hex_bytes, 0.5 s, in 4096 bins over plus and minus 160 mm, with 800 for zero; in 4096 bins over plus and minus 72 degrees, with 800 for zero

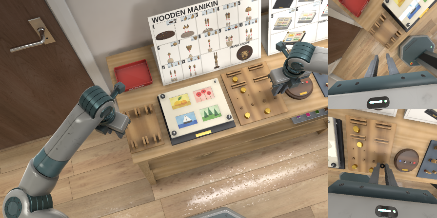R 371 1158 498, 0 100 0, 96 0 28, 18. L -210 1040 312, 0 100 0, 91 0 -40, 29. Base. Camera 1233, -5 94 35, 100 5 0

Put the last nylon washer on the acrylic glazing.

B2234D7BB800800800E8E8027FA804800800800C69800800800
